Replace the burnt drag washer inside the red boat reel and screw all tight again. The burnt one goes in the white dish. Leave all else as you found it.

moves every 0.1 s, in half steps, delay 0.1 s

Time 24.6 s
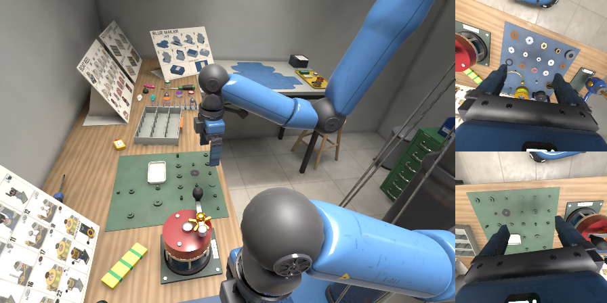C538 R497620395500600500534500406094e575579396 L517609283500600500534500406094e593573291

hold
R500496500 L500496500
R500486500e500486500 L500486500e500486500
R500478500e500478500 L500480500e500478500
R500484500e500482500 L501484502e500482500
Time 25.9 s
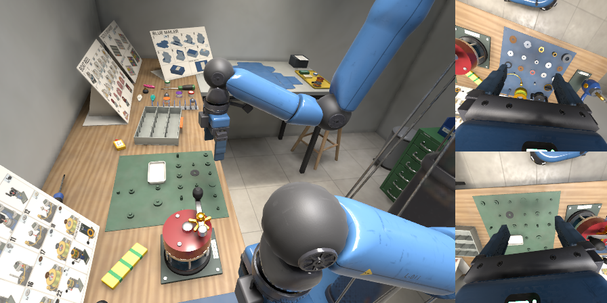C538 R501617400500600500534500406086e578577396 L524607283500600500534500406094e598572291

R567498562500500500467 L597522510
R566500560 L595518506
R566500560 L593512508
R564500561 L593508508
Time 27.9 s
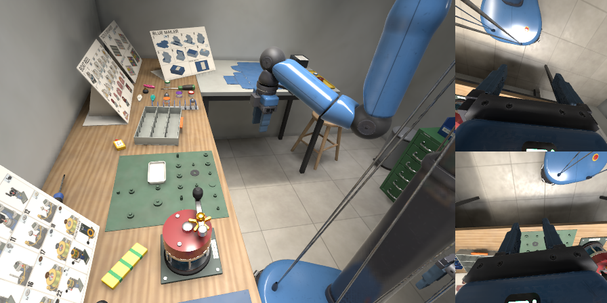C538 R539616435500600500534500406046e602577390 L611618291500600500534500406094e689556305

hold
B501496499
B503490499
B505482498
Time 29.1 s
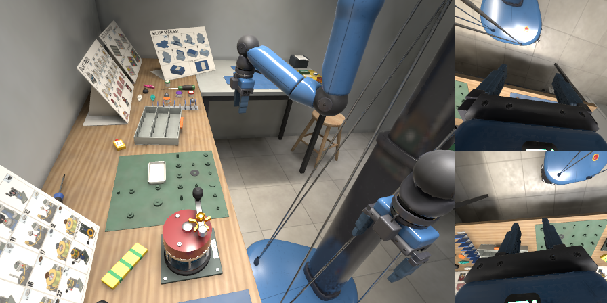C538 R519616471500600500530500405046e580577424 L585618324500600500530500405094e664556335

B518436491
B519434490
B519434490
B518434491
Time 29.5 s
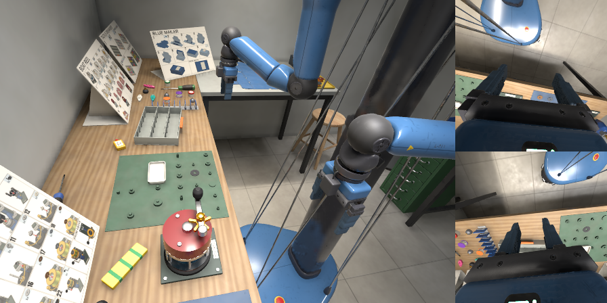C538 R507616495500600500528500404046e569577443 L569618347500600500528500404094e651556353

B518434491
B518436491
B518438491
B517441491
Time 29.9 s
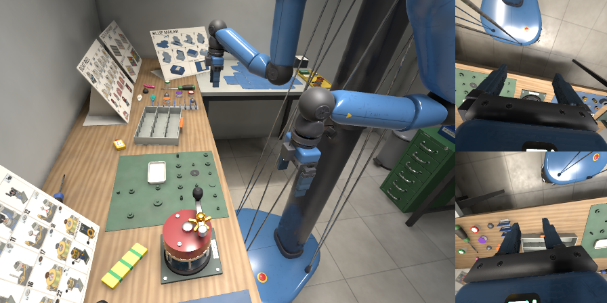C538 R494616523500600500525500403046e554577470 L552618373500600500525500403094e634556377

B516445492
B514449493
B513454494
B512461494
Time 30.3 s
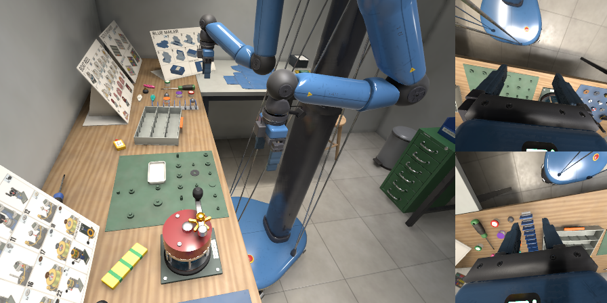C538 R483617547500600500523500403046e542577493 L538618396500600500523500403094e619556398

B510467495
L502500496 B508473496
B506480497
B504487498
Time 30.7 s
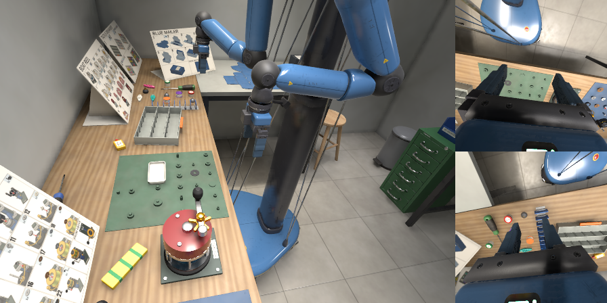C538 R477617562500600500521500402046e534577509 L529618410500600500521500402094e609556412

B501494499
hold
hold
hold
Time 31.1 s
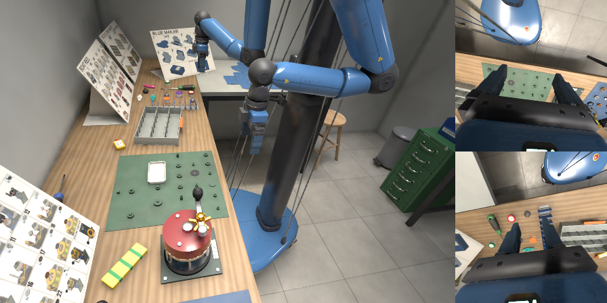C538 R477616563500600500521500402046e534577510 L529618411500600500521500402094e609556414

hold
hold
R488510514501528494500
R477518526500556490500
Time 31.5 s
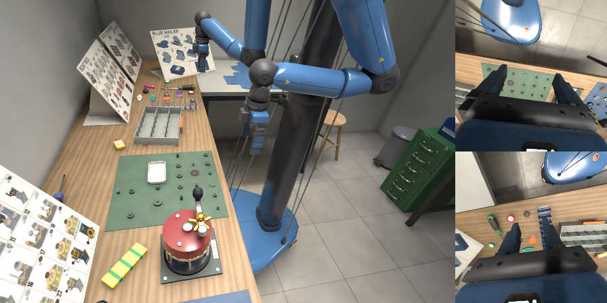C538 R477617563500600500518500402046e534577510 L529618411500600500521500402094e609556414

R469524532498572488500
R467526536497582487500
R466526537496586485500
R466528537494586487500
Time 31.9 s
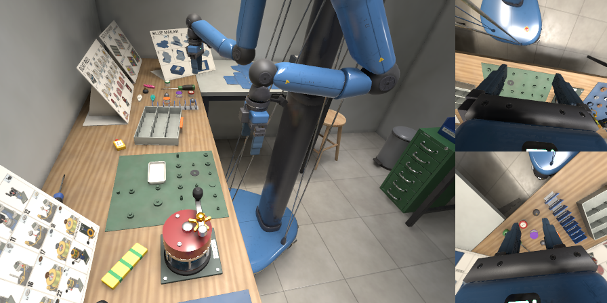C538 R469623571511599494454500411046e521578522 L529618411500600500521500402094e609556414

R466528537491586489500
R467526539490586490500
R467526539489586493500
R467526536488588494500
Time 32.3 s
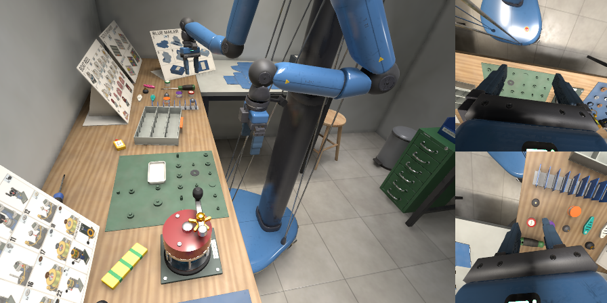C538 R462628579511598481413500450046e513576531 L529618411500600500521500402094e609556414

R466526537488588497500
R466528537487586500500
R466528537487586503500
R466528537487588506500
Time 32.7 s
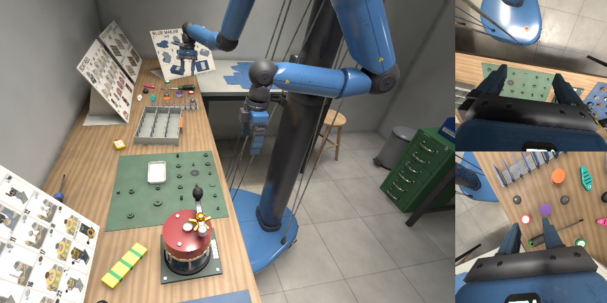C538 R455635587496595468401501515046e507572542 L529618411500600500521500402094e609556414

R466526537488588507500
R467528539489586509500
R467528539492586512500
R467526536494586512500
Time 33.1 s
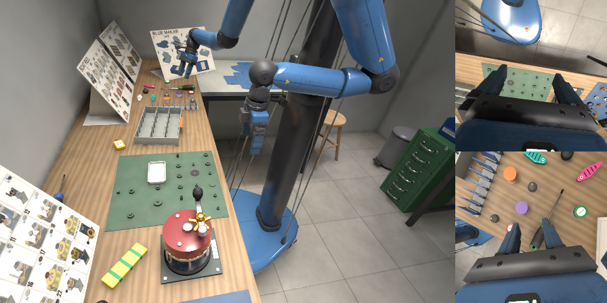C538 R447641595470590470431501573046e507571547 L529618411500600500521500402094e609556414

R471522531496574511500
R477518523497556510500
R487510513499532506500
hold
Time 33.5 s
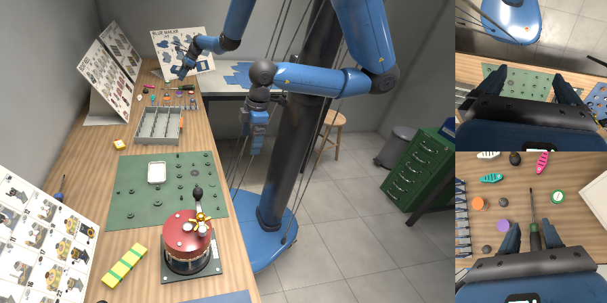C538 R442646601452587486474501597046e510572544 L529618411500600500521500402094e609556414

hold
hold
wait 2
R500500497
hold
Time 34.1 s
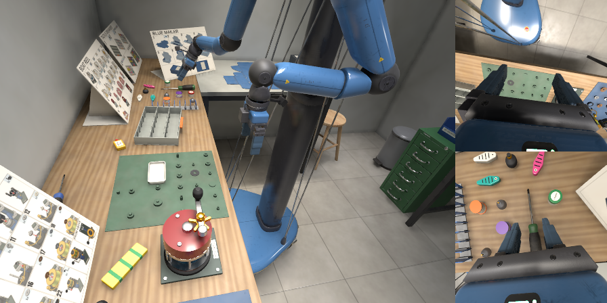C538 R441646602452587488476500597046e510572544 L529618411500600500521500402094e609556414

hold
hold
R500516500500502500500
R500532500501504502500
R498540501
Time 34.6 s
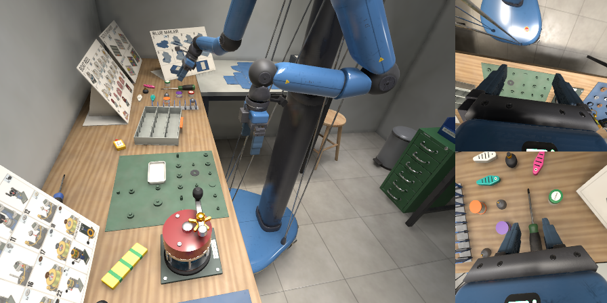C538 R441647601452587488476501597046e510572544 L529618411500600500521500402094e609556414

R498542501
R498540501
R500536500
R500530500
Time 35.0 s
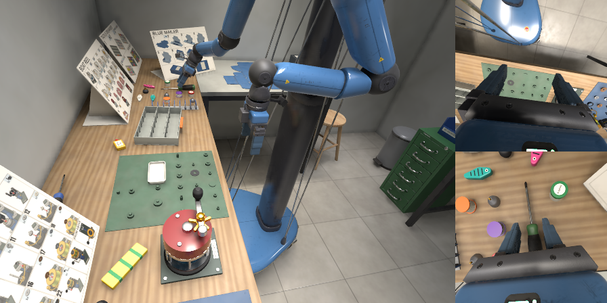C538 R441658602451586489477500597046e507570548 L529618411500600500521500402094e609556414

R502524499
R501512502
R501504502502502499500
hold
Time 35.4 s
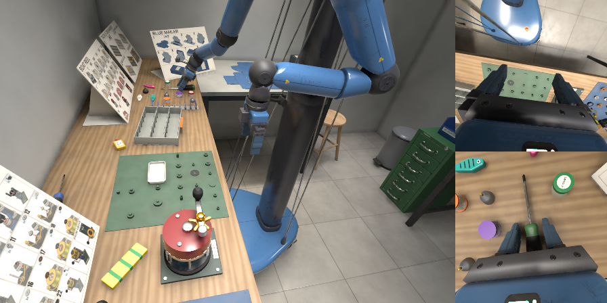C538 R441662602451586489478500597046e506569550 L529618411500600500521500402094e609556414

hold
R500498500
hold
R500500500500500500460
R500500500500500500460
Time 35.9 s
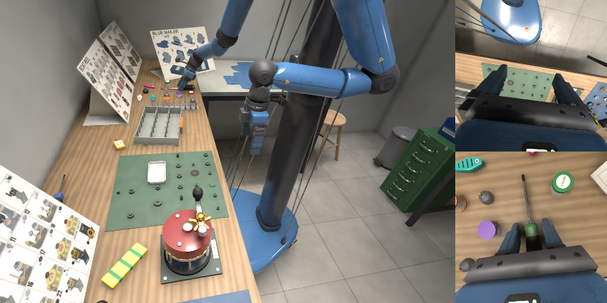C538 R441662602451587490478499598046e506569550 L529618411500600500521500402094e609556414

R500498500500500500460
R500498500500500500462
hold
hold
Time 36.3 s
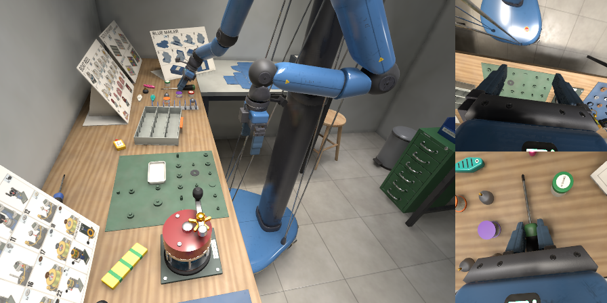C538 R441662602451587490478499598026e506569550 L529618411500600500521500402094e609556414

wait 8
R500474500
R500444500500498500500
R501418494500494500500
R502406483499484498500
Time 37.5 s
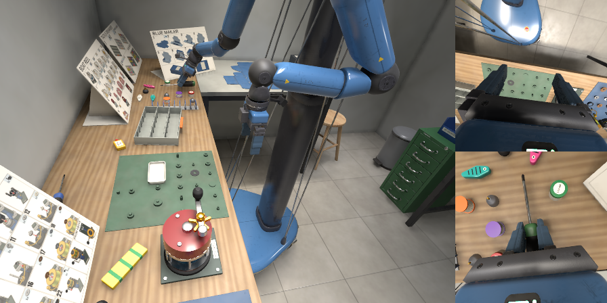C538 R441654602452587489477499597026e508571546 L529618411500600500521500402094e609556414

R504424456501454494500
R505454429504426489500
R508474417507414489500
R508482414507408489500
